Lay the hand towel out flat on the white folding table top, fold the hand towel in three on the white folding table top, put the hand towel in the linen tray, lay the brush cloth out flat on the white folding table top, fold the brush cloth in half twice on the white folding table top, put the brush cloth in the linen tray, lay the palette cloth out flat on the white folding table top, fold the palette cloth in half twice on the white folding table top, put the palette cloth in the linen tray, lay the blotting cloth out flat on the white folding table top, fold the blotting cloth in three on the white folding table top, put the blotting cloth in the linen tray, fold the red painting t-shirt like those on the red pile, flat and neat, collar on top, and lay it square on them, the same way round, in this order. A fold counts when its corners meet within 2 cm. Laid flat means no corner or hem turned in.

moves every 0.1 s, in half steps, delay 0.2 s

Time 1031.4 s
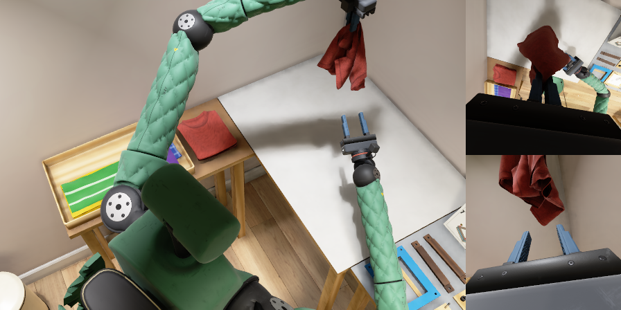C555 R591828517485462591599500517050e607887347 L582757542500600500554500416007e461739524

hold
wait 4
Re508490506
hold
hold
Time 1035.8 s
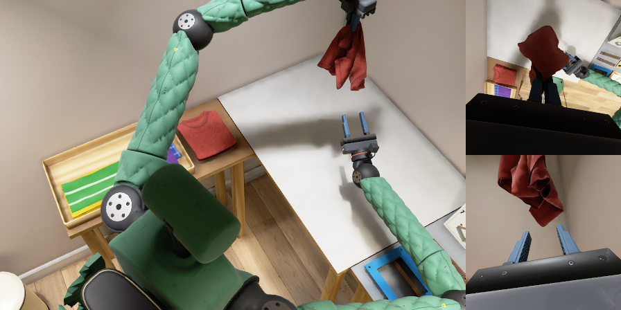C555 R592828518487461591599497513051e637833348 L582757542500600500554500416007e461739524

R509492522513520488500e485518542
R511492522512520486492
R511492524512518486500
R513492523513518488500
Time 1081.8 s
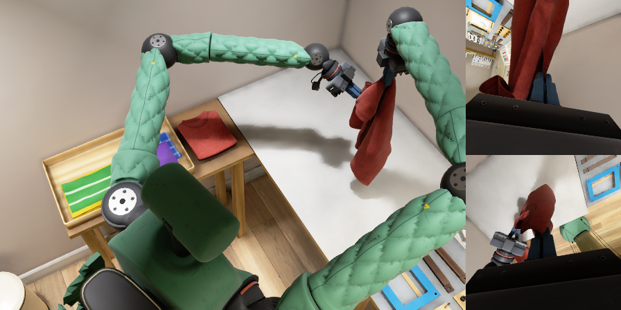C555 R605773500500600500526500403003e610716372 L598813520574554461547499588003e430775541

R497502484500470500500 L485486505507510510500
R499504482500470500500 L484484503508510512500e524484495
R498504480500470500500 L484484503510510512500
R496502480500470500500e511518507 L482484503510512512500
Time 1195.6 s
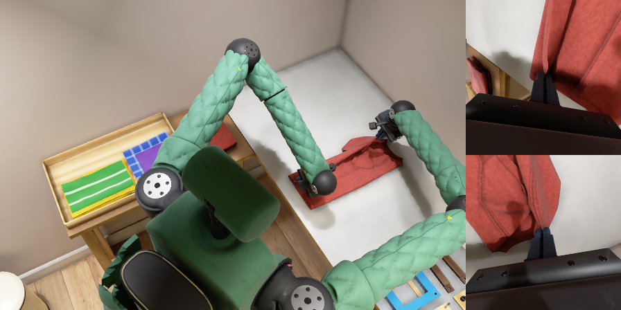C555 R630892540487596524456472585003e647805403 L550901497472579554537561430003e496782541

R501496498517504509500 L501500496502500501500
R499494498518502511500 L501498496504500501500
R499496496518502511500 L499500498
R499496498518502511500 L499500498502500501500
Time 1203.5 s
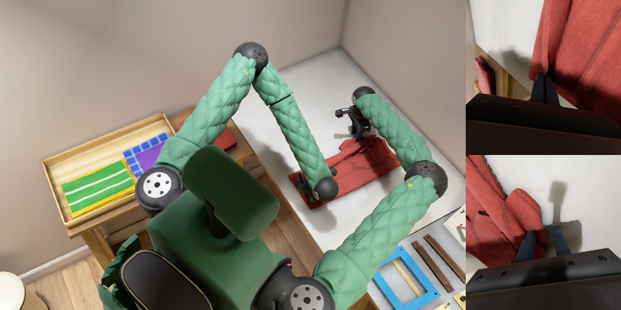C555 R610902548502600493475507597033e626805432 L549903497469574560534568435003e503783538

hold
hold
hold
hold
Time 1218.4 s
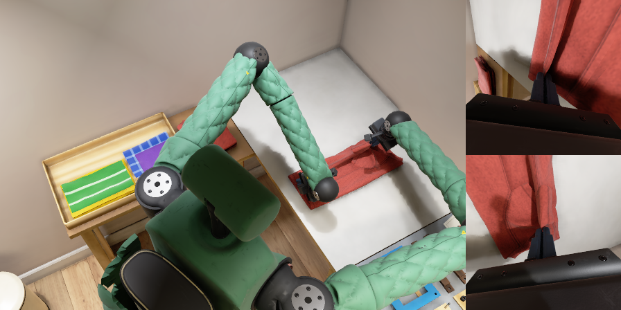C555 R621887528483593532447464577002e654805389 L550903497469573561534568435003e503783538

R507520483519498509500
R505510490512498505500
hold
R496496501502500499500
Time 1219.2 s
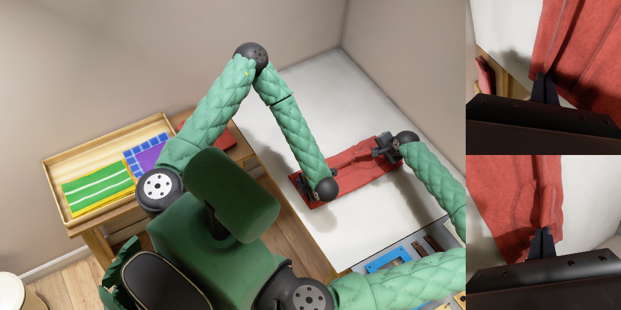C555 R624893524476585546449449569002e658813377 L550903497469573561534568435003e503784538

R496496501
R494498502
R494498502
hold
hold
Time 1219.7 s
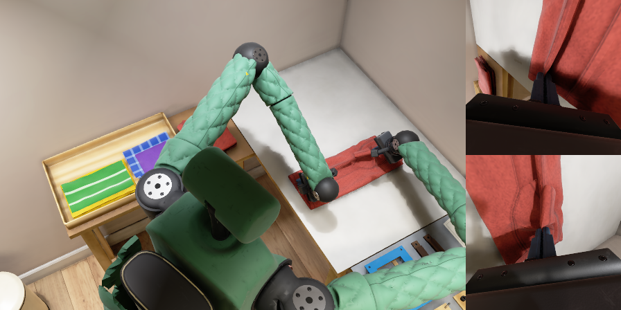C555 R623893524476586546449449569002e658813378 L550903497469573561534568435003e503784538

hold
R497502497505500503500
R499506496510500505500
R500510494512500507500
R500510494512500505500
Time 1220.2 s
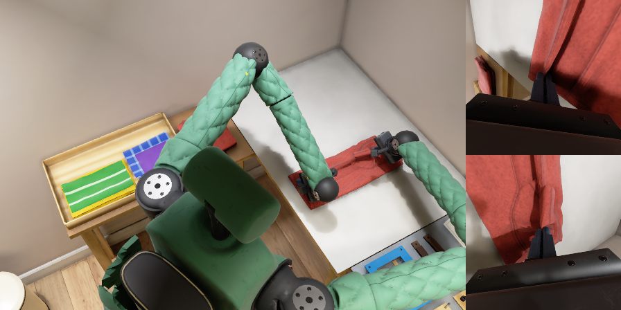C555 R623894524475585547449448568002e658814377 L550903497469573561534568435003e503784538

R500510492512500505500
R496510495510500505500
R497512497511500507500
R497512497512500505500
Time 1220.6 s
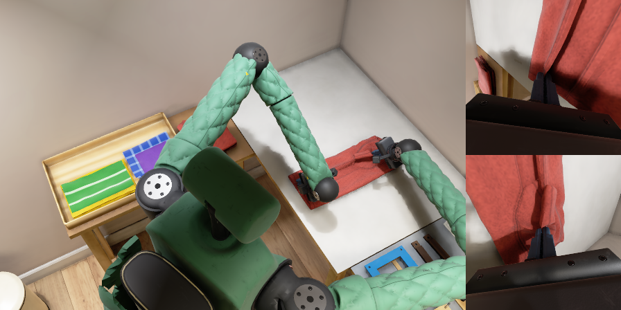C555 R624896523472580554451440563002e658819372 L550903497469573561534568435003e503784538

R498512494512500505500e493532492
R499510496510500505500
R499506498
hold
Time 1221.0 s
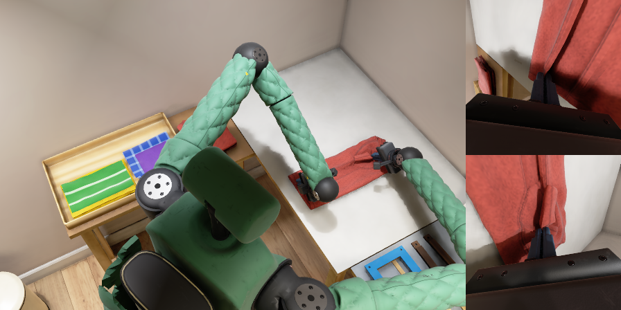C555 R624899522469574560454433558002e658825368 L550903497469573561534568435003e503784538

hold
R496496499
hold
R496496499
hold
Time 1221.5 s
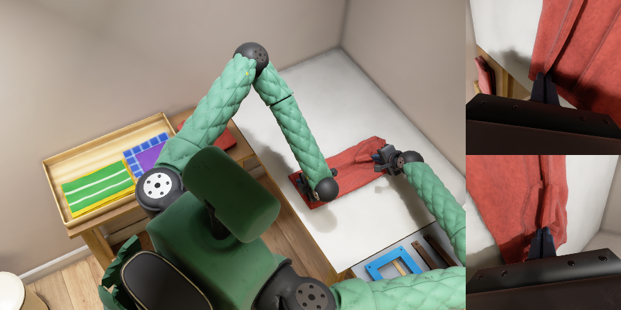C555 R624901522467572561455431557002e658826367 L550903497469573561534568435003e503783538

R496496499
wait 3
R496494499500500500514 L498496499500500500514
R496492499500500500512 L498494499500500500511
R498492501
R498492501 L496494499
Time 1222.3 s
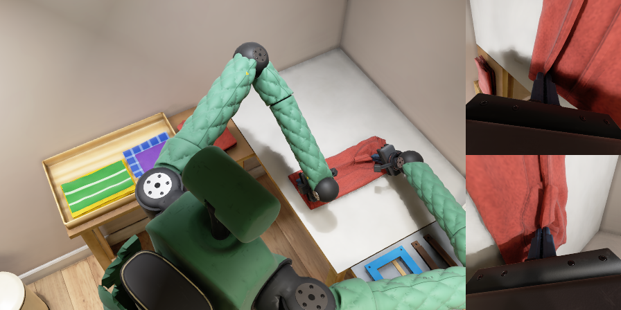C555 R623900522467572561455431557002e658826367 L550903497469573560534568435003e503783538

hold
R498494499 L498494499
R503486489 L503488491
R507476481 L509478481
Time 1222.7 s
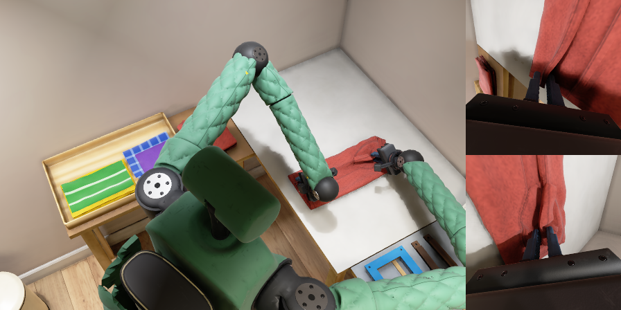C555 R624899522467572561455431557014e658826367 L550902497469573560534568435014e503783538

R511472476 L511472476
R510472476 L511472474
R508472477 L510474476
R508474479 L509474481
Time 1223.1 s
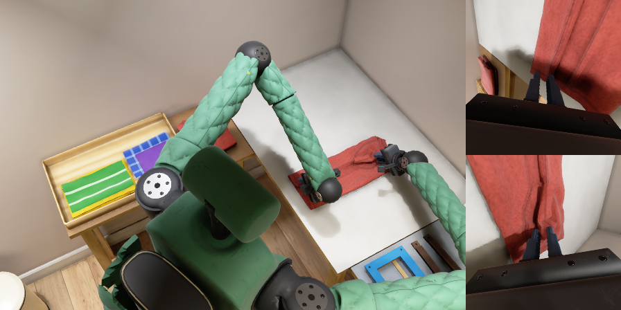C555 R626895518467572561455431557014e659824363 L552898493469573561534568435014e504781537

R505484488 L503482489
R499492496
hold
L498500501
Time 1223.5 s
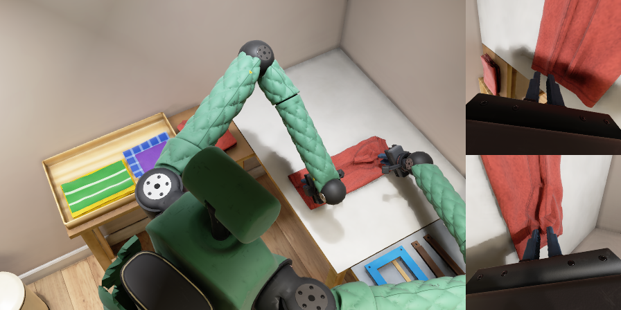C555 R627892514467572561455431557014e661822358 L553894489469573561534568435014e507779535

hold
hold
Re497504511
R500496500
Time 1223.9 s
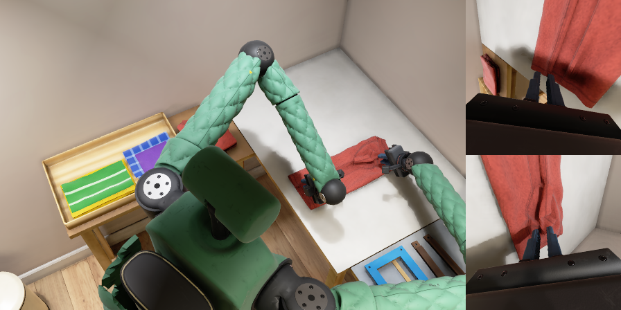C555 R628892514467572561455431557014e661822358 L553894490469573561534568435014e507779535

hold
hold
hold
hold
B496501500
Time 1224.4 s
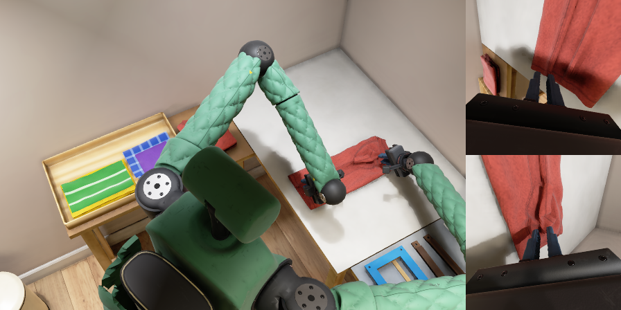C555 R628892514467572561455431557014e661822358 L553894490469573561534568435014e507779535

B484505500
B470511500
B460514501
B457514502
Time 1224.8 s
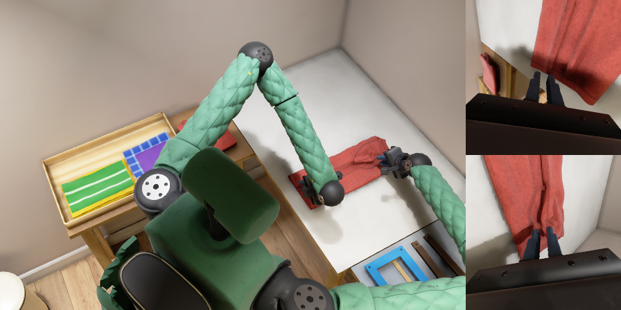C555 R625893512467572561456431557014e658821357 L551895488469573560534568435014e504779534

B462512502
L504502501 B474508501
hold
hold
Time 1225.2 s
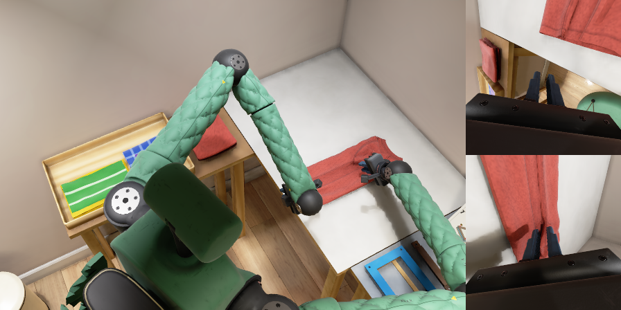C555 R606889504468572562454431556014e643821349 L532893479470573561535568435014e488779526

hold
hold
hold
hold
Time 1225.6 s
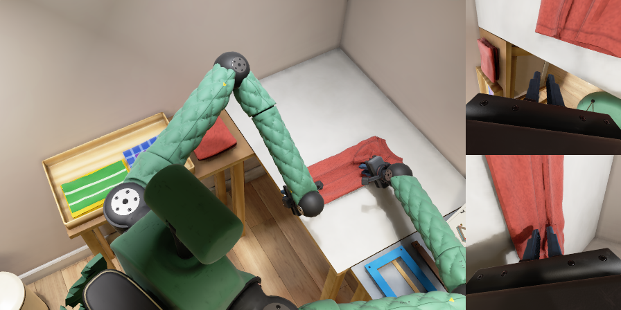C555 R609894504467572561455431557014e640823348 L534895479468573560534568435014e486780524

hold
hold
hold
hold
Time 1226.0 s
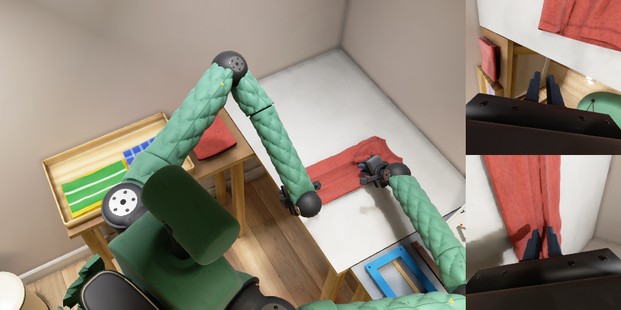C555 R607891503467572561455431557014e640821347 L532894478469573561534568435014e486779524

R488492489496512499500 L498492507497492489500
R480486477489524499500 L497484511495484476500
R477482473487528498500 L496482516494480473500
R478484475485528498500 L500486515493480471500
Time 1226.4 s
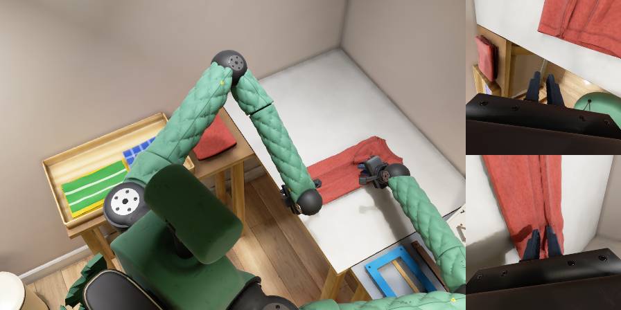C555 R606892502471573561458432561014e641820347 L533894480471576558540565436014e484779525

R480486475485528500500 L505488517493480471500
R480486475485528500500e501482510 L505488517491478471500
R482486474485528500500 L503486516492480473500
R477484473485528500504 L499486517494480473505
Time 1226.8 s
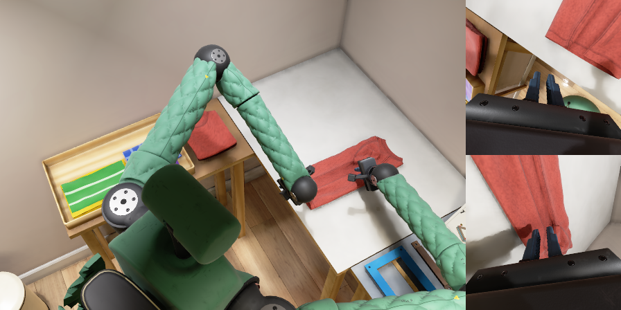C555 R603889498482579559470439573014e642813346 L534891483478583552559553439014e472779531

R477486471487528500500 L499486517494480473500
R479484473487528498500 L501488518493480471500
R479486473485528498497 L501488518493480471497
R477484473485528500500 L501486518493480471500
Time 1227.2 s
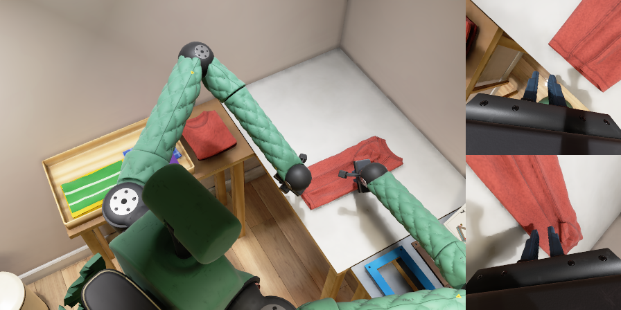C555 R599886491495585553489447584018e643810346 L535888487489589544579535449019e459780536

R479486473485528500500e497486526 L503486516494480473500
R482486474485526498500 L502486514492480473500
R479488477487526498500 L504486513492480473500
R475492480489528499500 L504490513492480473500
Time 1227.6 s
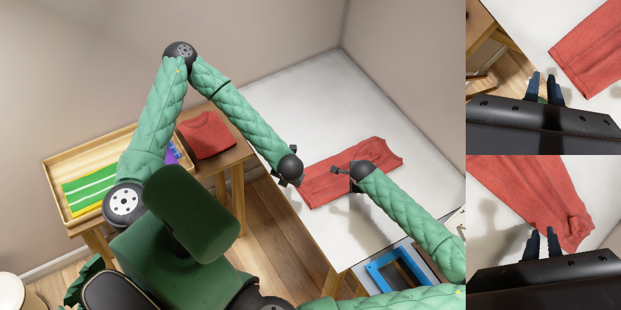C555 R595884486505590543507456590016e642807348 L536886490502592538591514460016e446782540

R470496482498526501500 L508496512490482474500e452524508
R466500483506526500500 L508502512486482473500
R466506485512526498500 L511504509484482474500
R466510489514524498500 L511504509484482474500
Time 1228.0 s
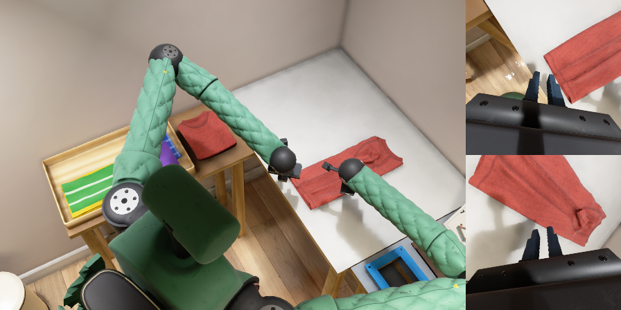C555 R589883482513592538524460588016e642806352 L537885494515593533596494474016e434786542

R464512490514524498500 L511506509484482474500
R462512491512526498500 L511506509484482474500
R462508491512526498500e494524521 L511508509484484475500e460534499
R462508491514526498500 L513508509484484474500
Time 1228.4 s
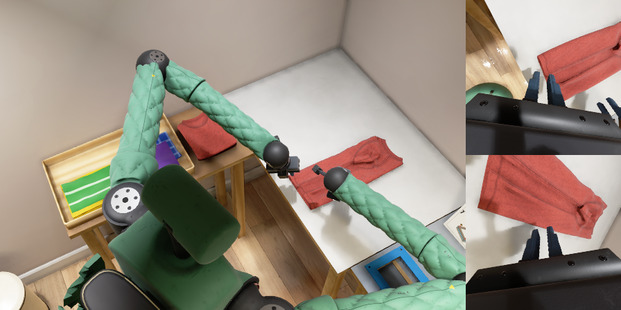C555 R582885480522587543539451578016e641812353 L539886496529593524596473489016e422793543

R462508491514524498500 L513506509484482474500
R461512489512524498500 L511508507484482475500
R464510490512524498500 L513506509484484475500
R461512489514526498500 L513508509484482474500
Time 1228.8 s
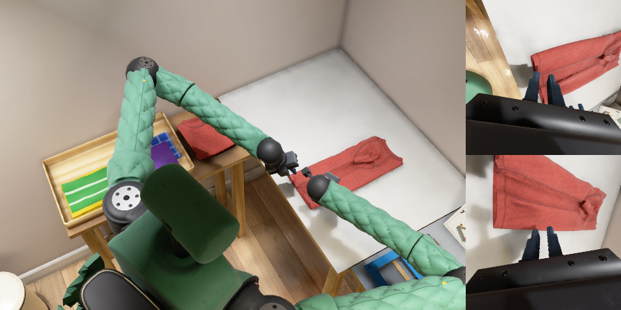C555 R574887478531583547552444564016e639819358 L542888498543589518589456506016e413801543

R461510489514526498500 L513508509484482474500e469540493
R461510489512524498500 L512508507484482474500
R464510490512524498500 L512506507484482474500
R466510489512524498500 L512508507486484475500
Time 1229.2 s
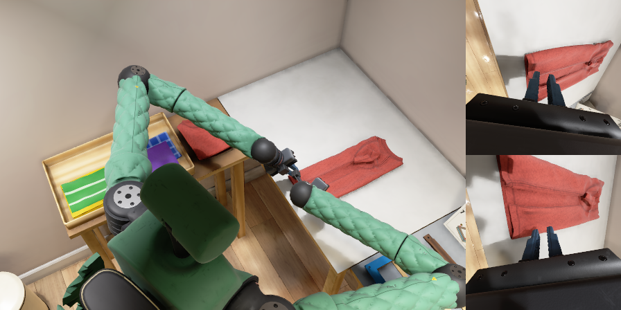C555 R566890476541578547562438548016e635828364 L545890501557581514578442523016e404809541

R479504492508516498500 L507502504491490484500
R493500496504506499500
hold
hold
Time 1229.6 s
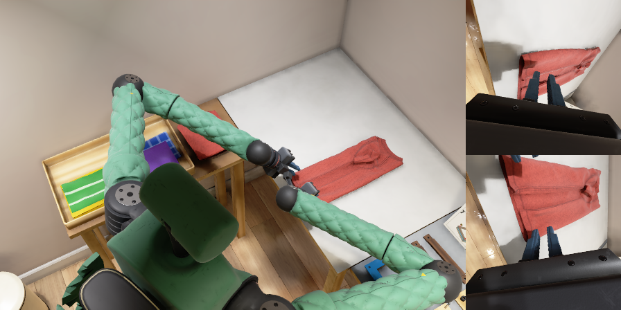C555 R560892475548574546567435535016e630836370 L547892502566574513566434536016e398817539

hold
hold
R499498498 L501498496
L503498495
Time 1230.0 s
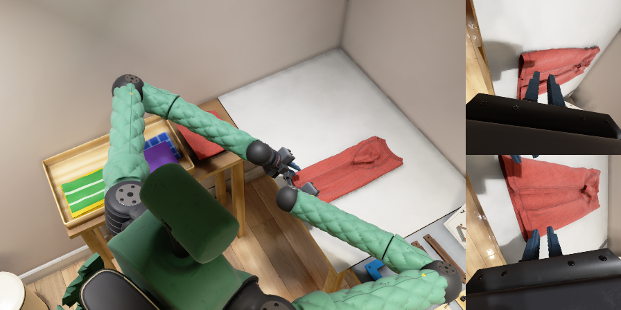C555 R560892475548574547567435535016e630836370 L547892502566574513566434535016e398817539

hold
R501498498
hold
hold
R511508503 L511506503
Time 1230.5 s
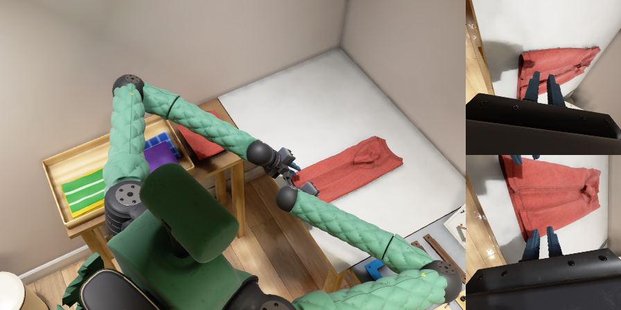C555 R561892475548574547567435535016e630836370 L547892502566574513566434535016e398817539

R523516508 L524516510
R528522510 L528522510e537508504
R524520510 L524520510
R519516507 L517518507
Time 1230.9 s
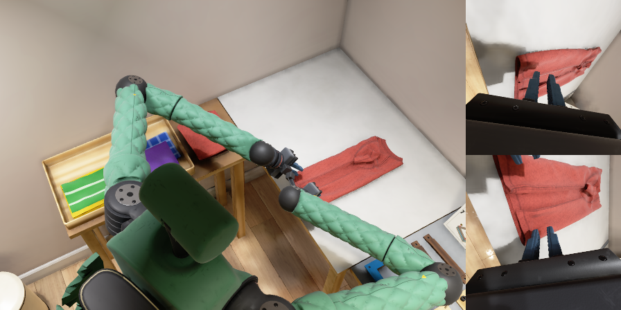C555 R564895476548574547567435535016e631837369 L550895503566574513566434536016e401819539

R514514504 L510516505
R507514502 L504512501
R504512499 L504510499
R501506498 L501506498
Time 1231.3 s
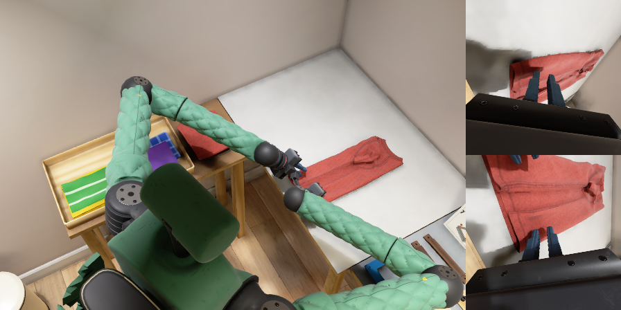C555 R567899478548574547567435535016e631838367 L554899505566574513566434535016e404820539

hold
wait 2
L501500498
L501504498
L499508498
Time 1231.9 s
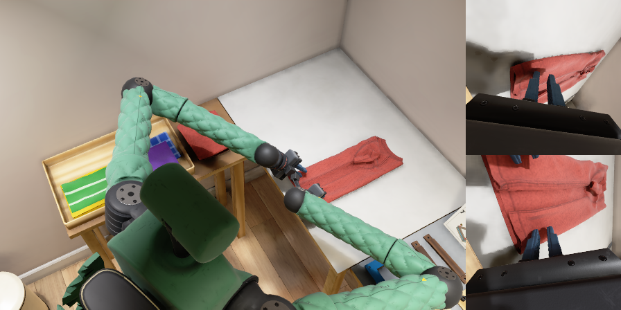C555 R568901479548574547567435535016e631839367 L554901505566574513566434535016e405821539

L499508496
L501504496
L499496498
hold
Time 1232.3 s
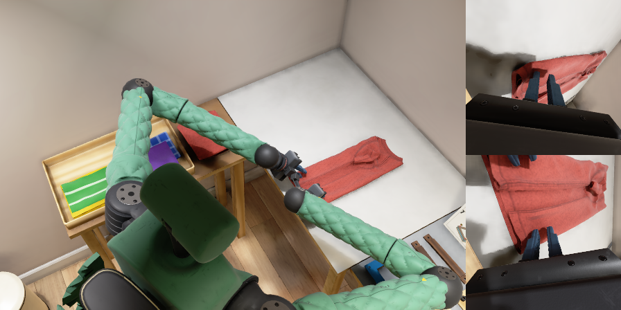C555 R568901479548574547567435535016e631839367 L554902505566574513566434535015e405823539

hold
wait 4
R499500498
R499506498
R499508496
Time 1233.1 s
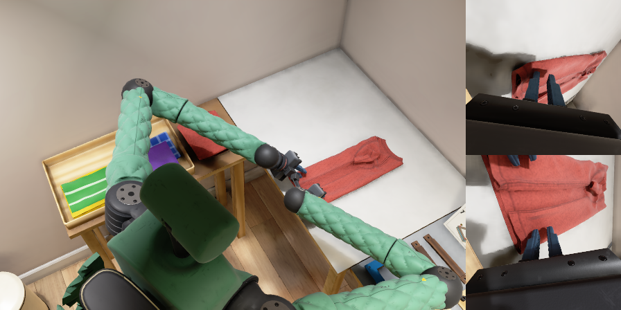C555 R568901479548574547567435535016e631839367 L554902506566574513566434535016e405822539

R499508496
hold
R499496498
hold
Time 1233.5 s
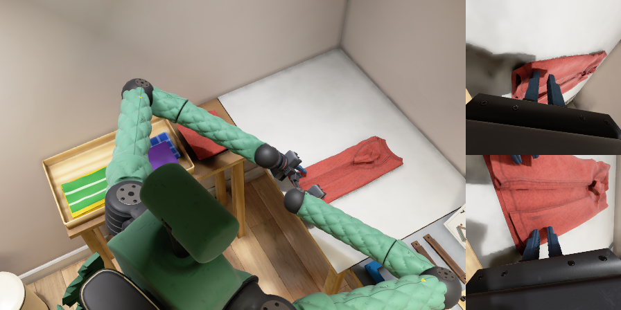C555 R568902478548574547567435535015e630840367 L554902506566574513566434535016e405822539

hold
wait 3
R499498496
R494498493 L492498494
R484498490 L484498490
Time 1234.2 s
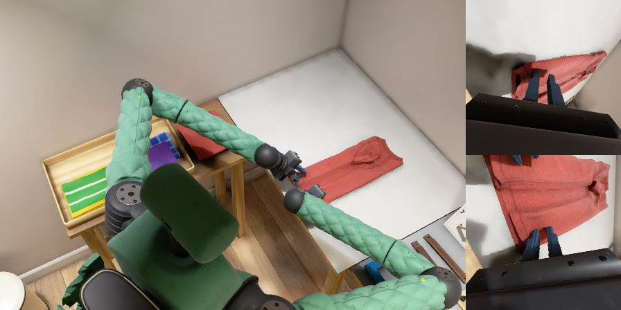C555 R568902479548574547567435535015e630840367 L554902506566574513566434535016e405822539

R479498487 L479498487
R479498487 L479498487
R479498487 L479498485
R479498487 L479498485
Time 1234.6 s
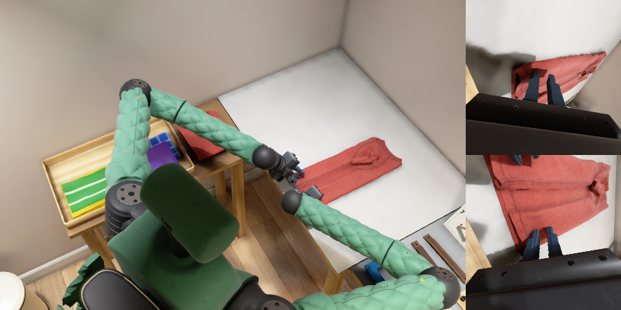C555 R565902477548574547567435535015e630841367 L551902504566574513566434535016e402823539

R479498485 L479500485
R479498485 L479498487
R479500487 L479498487
R479500487 L479498487
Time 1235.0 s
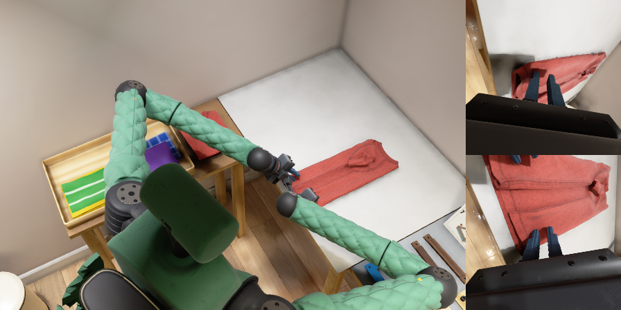C555 R561902475548574547567435535015e629842368 L547902502566574513566434535015e399824538

R479498487 L481500487
R479498487 L481500485
R479498487 L479498485
R479498487 L479498487
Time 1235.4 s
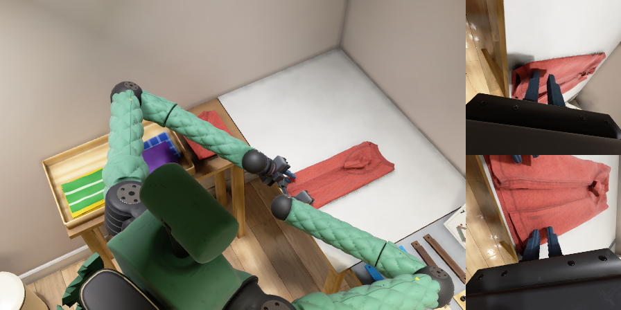C555 R556902473548574547567435535015e627844370 L543902500566574513566434535015e395824537

R479498487 L479498487
R481498487 L481498487
R487498491 L487498491
hold
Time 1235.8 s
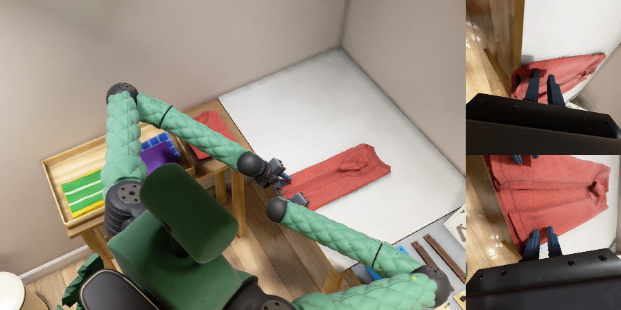C555 R552902470548574547567435535015e626846371 L538902497566574513566434535015e391825536

hold
hold
hold
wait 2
R495480491500500500508 L489482491500500500508
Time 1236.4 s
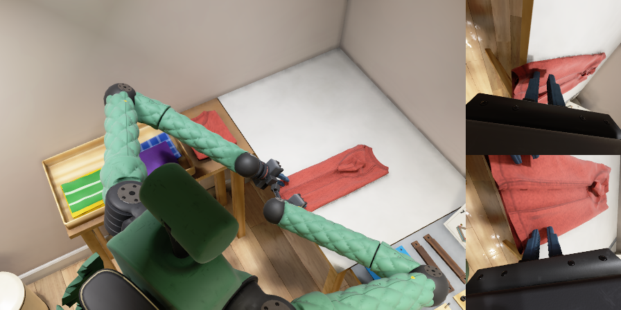C555 R550902470548574547567435535015e625847372 L537902497566574513566434535015e389825536

R485466484500500500523 L474468483502500501522
R465470473 L455472474
R448490467500500500529e484514522 L447490468500500500533e462494491
R455510474 L455510474
